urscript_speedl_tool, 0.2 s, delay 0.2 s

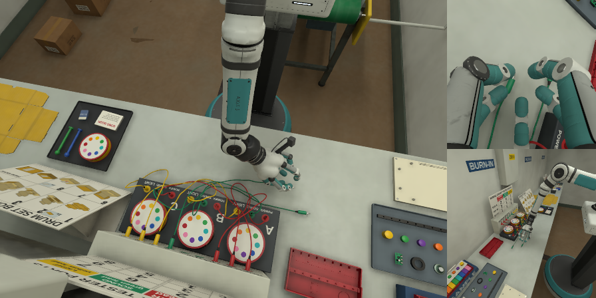R 167 741 208, 68 69 -23, -50 20 -85, 36, tips 0 -26 147, 25 -8 146, 16 21 147, -15 21 147, -25 -8 146. Base. Camera 819, -5 92 39, 100 6 0

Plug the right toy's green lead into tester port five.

speedl(in_tool([-0.011, 0.003, 0.013, 0.03, -0.04, -0.03]), a=5)
rq_move(196)
set_thumb([0.000, 0.000, 0.000])
set_index([0.000, 0.000, 0.000])
set_middle([0.000, 0.000, 0.000])
set_ring([0.000, 0.000, 0.000])
set_little([0.000, 0.000, 0.000])
set_base([0.000, 0.000, 0.00])
